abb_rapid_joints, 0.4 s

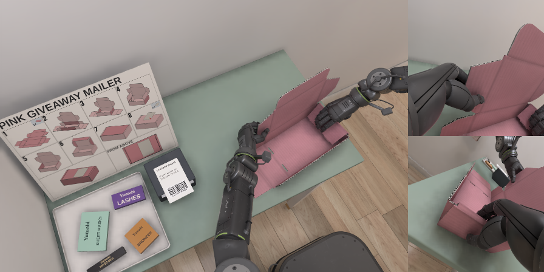R joints 85 27 -126 71 -21 35 88, 534 -76 811, 0 10 -99, 2 99 10, 33, tips 13 29 103, 18 72 106, 3 75 106, -10 75 102, -23 74 92. L joints 60 54 -91 87 40 10 99, 588 154 892, 12 -89 -45, -99 -9 -9, 0, tips 13 -33 104, 17 -43 105, 5 -41 105, -11 -38 101, -24 -40 92. Torso joints 733. Base. Camera 296 489 1738, 38 -17 -91, -43 -90 0
T_ROB_R: MoveAbsJ [85.2,26.9,-126.3,71.3,-21.2,35.2,88.2], vmax, fine, tool0;
T_ROB_R: g_MoveTo 32.7;
T_ROB_R: Set_thumb [13.3,28.5,103.5];
T_ROB_R: Set_index [17.7,72.2,105.8];
T_ROB_R: Set_middle [3.4,75.3,105.6];
T_ROB_R: Set_ring [-10.5,75.3,101.9];
T_ROB_R: Set_little [-22.6,74.1,91.9];
T_ROB_L: MoveAbsJ [60.0,53.7,-91.4,86.8,40.1,9.9,99.2], vmax, fine, tool0;
T_ROB_L: g_MoveTo 0.0;
T_ROB_L: Set_thumb [12.5,-32.6,103.7];
T_ROB_L: Set_index [17.0,-42.8,105.0];
T_ROB_L: Set_middle [4.7,-41.0,104.9];
T_ROB_L: Set_ring [-10.6,-38.4,101.5];
T_ROB_L: Set_little [-23.5,-40.2,92.1];
Set_torso [733.2];
Set_base [0.0,0.0,0.0];

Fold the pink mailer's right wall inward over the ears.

T_ROB_R: MoveAbsJ [85.1,26.3,-126.5,70.3,-21.5,36.0,87.9], vmax, fine, tool0;
T_ROB_R: g_MoveTo 14.5;
T_ROB_R: Set_thumb [15.6,52.9,93.0];
T_ROB_R: Set_index [17.2,60.9,104.8];
T_ROB_R: Set_middle [3.4,68.8,105.0];
T_ROB_R: Set_ring [-10.5,70.4,101.9];
T_ROB_R: Set_little [-23.2,73.4,91.8];
T_ROB_L: MoveAbsJ [59.3,53.6,-90.8,87.2,40.2,9.4,98.8], vmax, fine, tool0;
T_ROB_L: Set_thumb [10.3,-59.5,89.8];
T_ROB_L: Set_index [16.0,-24.3,95.6];
T_ROB_L: Set_middle [4.4,-35.1,101.9];
T_ROB_L: Set_ring [-9.7,-35.1,100.1];
Set_base [-0.1,0.1,0.0];
